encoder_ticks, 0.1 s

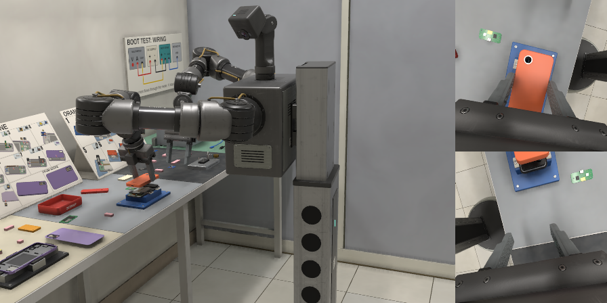R joints 109 26 -106 131 -56 2 -68, 405 -79 893, 3 32 -95, 99 -11 0, 65. L joints 97 30 -92 118 -69 8 -96, 453 95 881, -4 -34 -94, -99 10 0, 57. Torso joints 630. Base. Camera -379 1645 1396, 31 -92 -24, -95 -32 -3
3292,2339,846,3536,1414,2068,1273,65,3147,2388,1000,3386,1268,2140,960,57,630,0,0,2048

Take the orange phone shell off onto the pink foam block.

3292,2324,850,3526,1413,2070,1279,65,3150,2402,1002,3395,1266,2144,955,40,630,0,0,2048
